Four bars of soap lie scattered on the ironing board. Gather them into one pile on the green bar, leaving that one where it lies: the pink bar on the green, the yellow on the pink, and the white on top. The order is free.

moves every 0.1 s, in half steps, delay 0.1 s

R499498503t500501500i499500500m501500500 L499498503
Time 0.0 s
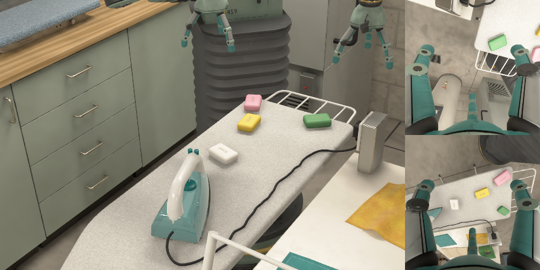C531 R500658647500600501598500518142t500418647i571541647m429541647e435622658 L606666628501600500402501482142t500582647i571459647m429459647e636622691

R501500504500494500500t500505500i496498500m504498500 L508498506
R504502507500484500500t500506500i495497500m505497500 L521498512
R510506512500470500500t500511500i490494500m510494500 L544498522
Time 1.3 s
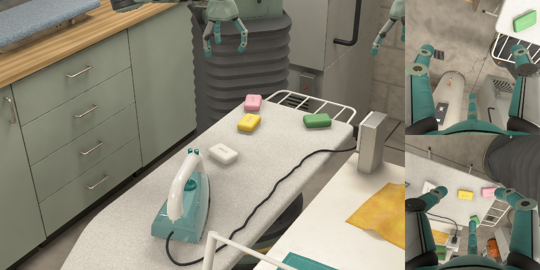C531 R508667653499600500569500573092t500441647i545526647m455526647e440625655 L636666640501600500402501482142t500582647i571459647m429459647e652622708

R517530522500448500500t500502500
R519530521500448500500
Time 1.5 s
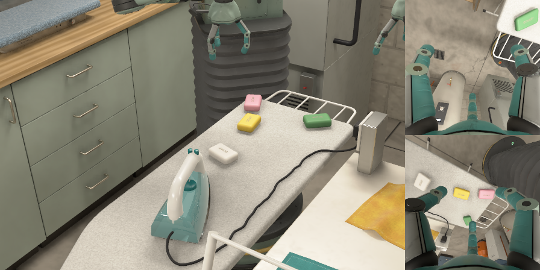C531 R510670655499600500558500582099t500441647i549528647m451528647e442626654 L637666640501600500402501482142t500582647i571459647m429459647e652622708

R519532521500448500500 L499498503
R519532519500448500500m499500500
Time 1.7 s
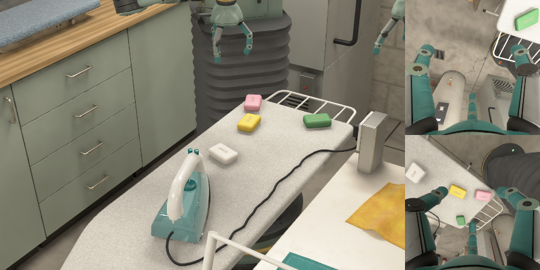C531 R512672656499600500545500589099t500442647i549529647m451529647e443627653 L637666640501600500402501482142t500582647i571459647m429459647e652622708

R519532519500448500500i501500500
R517530520500448500500
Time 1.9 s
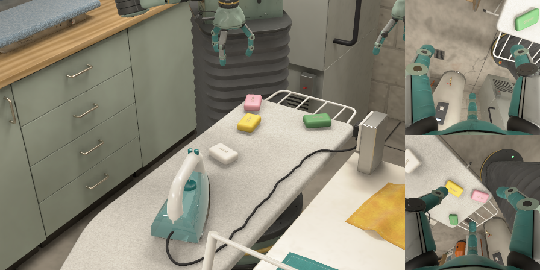C531 R513675657499600500532500595099t500442647i550529647m450529647e445628653 L637666640501600500402501482142t500582647i571459647m429459647e652622708

R517530520499448498500
R516532518500448500500
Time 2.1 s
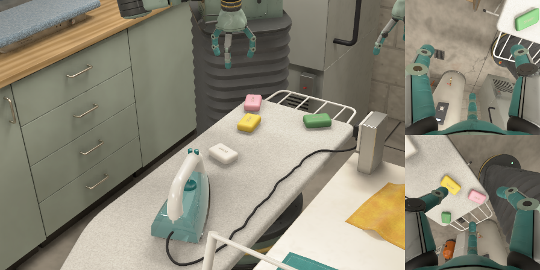C531 R515677659499600500518500598099t500442647i550529647m450529647e446629652 L637666640501600500402501482142t500582647i571459647m429459647e652622708

R516534518500448500500
R516532518500448500500
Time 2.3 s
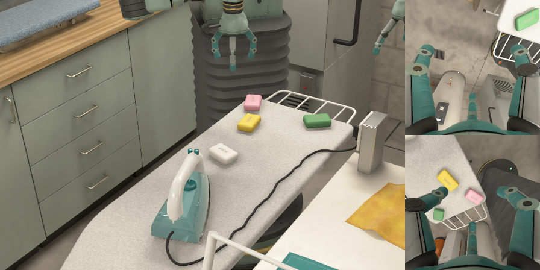C531 R517680660499600500503500600099t500442647i550529647m450529647e448630651 L637666640501600500402501482142t500582647i571459647m429459647e652622708

R516532518499448498500
R516532518499448498500
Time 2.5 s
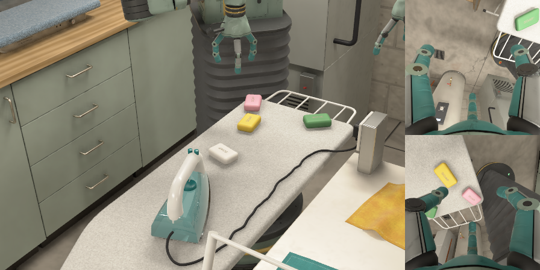C531 R518683661499600500489500599099t500442647i550529647m450529647e450631651 L637666640501600500402501482142t500582647i571459647m429459647e652622708

R516534518500448500500
R516534518500448500500
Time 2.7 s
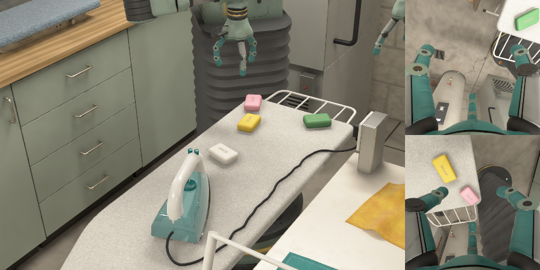C531 R520686663499600499475500597099t500442647i550529647m450529647e451632650 L637666640501600500402501482142t500582647i571459647m429459647e652622708

R516534518500448500500
R514534519499448498500
